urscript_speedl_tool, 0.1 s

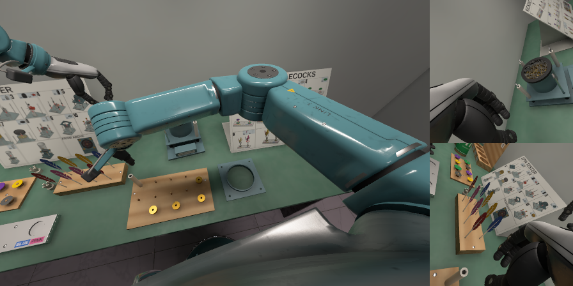R -270 378 226, 0 100 1, -84 -1 54, 25, tips 16 27 124, 22 67 125, 4 67 125. L -358 280 384, 0 100 0, -57 0 -82, 19, tips 15 -30 125, 21 -64 126, 4 -64 125. Base. Head -19 53. Camera 533, 0 80 60, 100 0 0

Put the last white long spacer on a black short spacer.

speedl(in_tool([0.060, -0.011, 0.084, -0.02, 0.01, -0.15]), a=5) # right
rq_move(189) # right
set_thumb([0.000, 0.000, 0.000]) # right
set_index([0.000, 0.000, 0.000]) # right
set_middle([0.000, 0.000, 0.000]) # right
speedl(in_tool([0.000, 0.000, 0.000, 0.00, 0.00, 0.00]), a=5) # left
rq_move(203) # left
set_thumb([0.000, 0.000, 0.000]) # left
set_index([0.000, 0.000, 0.000]) # left
set_middle([0.000, 0.000, 0.000]) # left
set_base([0.000, 0.000, 0.00])
set_head([0.00, 0.00])
